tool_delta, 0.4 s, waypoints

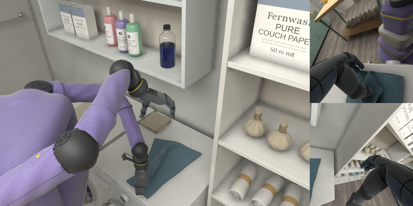R -20 531 701, -1 100 0, 100 1 4, 83, tips 17 -11 104, 26 92 107, 7 92 107. L -121 1025 798, 2 94 33, -1 -33 95, 51, tips 17 -7 106, 26 -73 107, 7 -73 107. Camera 1062, -3 57 82, 100 5 0

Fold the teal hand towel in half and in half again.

R500500500 L501507487503500496502t500500500i500498500m500498500
